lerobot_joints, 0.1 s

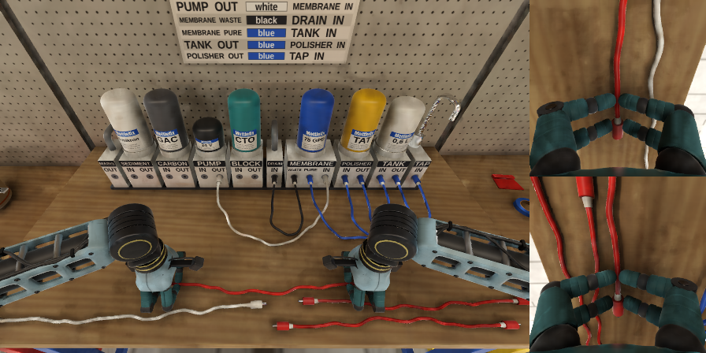R joints 53 62 -76 129 65 -86 66, 346 -200 13, 0 0 -100, 100 -1 0, 2, tips 19 -9 109, 19 9 109, -19 13 108, -19 -13 109. L joints 46 62 -68 130 63 -89 64, 344 206 15, 0 0 -100, -100 0 0, 2, tips 19 8 109, 19 -10 109, -19 -13 109, -19 13 109. Torso joints 706. Base. Head 0 45. Camera 134 0 568, 71 0 -71, 0 -100 0
{"right_j1.pos": 52.7, "right_j2.pos": 62.3, "right_j3.pos": -75.6, "right_j4.pos": 129.2, "right_j5.pos": 64.9, "right_j6.pos": -85.8, "right_j7.pos": 66.4, "right_grip.pos": 2, "right_thumb_x.pos": 18.6, "right_thumb_y.pos": -8.7, "right_thumb_z.pos": 108.8, "right_index_x.pos": 18.6, "right_index_y.pos": 9.2, "right_index_z.pos": 108.9, "right_middle_x.pos": -18.6, "right_middle_y.pos": 13.4, "right_middle_z.pos": 108.4, "right_ring_x.pos": -18.6, "right_ring_y.pos": -13.2, "right_ring_z.pos": 108.5, "left_j1.pos": 45.7, "left_j2.pos": 62.2, "left_j3.pos": -67.8, "left_j4.pos": 129.7, "left_j5.pos": 63.5, "left_j6.pos": -88.8, "left_j7.pos": 63.6, "left_grip.pos": 1, "left_thumb_x.pos": 18.6, "left_thumb_y.pos": 8.1, "left_thumb_z.pos": 108.9, "left_index_x.pos": 18.6, "left_index_y.pos": -9.7, "left_index_z.pos": 108.8, "left_middle_x.pos": -18.6, "left_middle_y.pos": -13.4, "left_middle_z.pos": 108.5, "left_ring_x.pos": -18.6, "left_ring_y.pos": 13.2, "left_ring_z.pos": 108.6, "t1.pos": 705.8, "forward.pos": 0.0, "left.pos": 0.0, "turn_left.pos": 0.0, "pan.pos": 0.0, "tilt.pos": 45.0}

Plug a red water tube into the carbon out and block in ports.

{"right_j1.pos": 55.6, "right_j2.pos": 61.7, "right_j3.pos": -73.7, "right_j4.pos": 130.5, "right_j5.pos": 68.6, "right_j6.pos": -89.2, "right_j7.pos": 62.9, "right_grip.pos": 0, "right_thumb_x.pos": 18.6, "right_thumb_y.pos": -6.1, "right_thumb_z.pos": 107.2, "right_index_x.pos": 18.6, "right_index_y.pos": 4.8, "right_index_z.pos": 106.3, "right_middle_x.pos": -18.6, "right_middle_y.pos": 10.1, "right_middle_z.pos": 106.6, "right_ring_x.pos": -18.6, "right_ring_y.pos": -9.6, "right_ring_z.pos": 106.7, "left_j1.pos": 48.6, "left_j2.pos": 61.4, "left_j3.pos": -65.9, "left_j4.pos": 130.6, "left_j5.pos": 67.4, "left_j6.pos": -91.7, "left_j7.pos": 59.9, "left_grip.pos": 0, "left_thumb_x.pos": 18.6, "left_thumb_y.pos": 4.9, "left_thumb_z.pos": 106.8, "left_index_x.pos": 18.6, "left_index_y.pos": -5.0, "left_index_z.pos": 105.8, "left_middle_x.pos": -18.6, "left_middle_y.pos": -10.3, "left_middle_z.pos": 107.0, "left_ring_x.pos": -18.6, "left_ring_y.pos": 9.1, "left_ring_z.pos": 106.1, "t1.pos": 705.9, "forward.pos": 0.0, "left.pos": 0.1, "turn_left.pos": 0.0, "pan.pos": 0.0, "tilt.pos": 44.8}
